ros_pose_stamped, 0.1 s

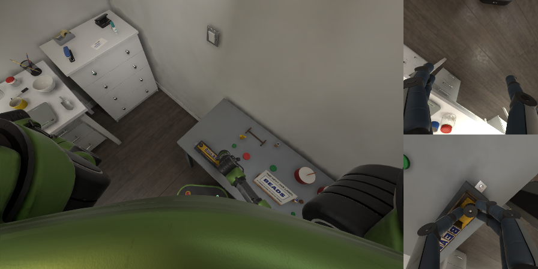R 313 -100 67, -2 -1 -100, -99 -10 3, 20, tips 0 -21 146, 12 17 147, -12 16 147. L 251 741 262, 0 0 -100, -100 0 0, 126, tips 0 75 145, 12 -74 147, -12 -74 147. Base. Camera 90 7 1029, 39 3 -92, 8 -100 0
right_pose: {position: {x: 0.3132, y: -0.1003, z: 0.0668}, orientation: {x: 0.741, y: -0.671, z: -0.005, w: 0.012}}
right_gripper: {position: 0.0202}
right_thumb: {thumb_x: 0.0000, thumb_y: -0.0208, thumb_z: 0.1455}
right_index: {index_x: 0.0115, index_y: 0.0167, index_z: 0.1466}
right_middle: {middle_x: -0.0115, middle_y: 0.0163, middle_z: 0.1466}
left_pose: {position: {x: 0.2509, y: 0.7412, z: 0.2622}, orientation: {x: 0.707, y: -0.707, z: 0.000, w: 0.001}}
left_gripper: {position: 0.1261}
left_thumb: {thumb_x: 0.0000, thumb_y: 0.0752, thumb_z: 0.1454}
left_index: {index_x: 0.0115, index_y: -0.0741, index_z: 0.1465}
left_middle: {middle_x: -0.0115, middle_y: -0.0741, middle_z: 0.1465}
base: {forward: 0.0000, left: 0.0000, turn_left: 0.000}

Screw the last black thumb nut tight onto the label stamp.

right_pose: {position: {x: 0.3153, y: -0.1002, z: 0.0664}, orientation: {x: 0.786, y: -0.618, z: -0.002, w: 0.004}}
right_gripper: {position: 0.0031}
right_thumb: {thumb_x: 0.0000, thumb_y: -0.0098, thumb_z: 0.1415}
right_index: {index_x: 0.0115, index_y: 0.0097, index_z: 0.1436}
right_middle: {middle_x: -0.0115, middle_y: 0.0103, middle_z: 0.1436}
left_pose: {position: {x: 0.2509, y: 0.7414, z: 0.2621}, orientation: {x: 0.707, y: -0.707, z: 0.000, w: 0.001}}
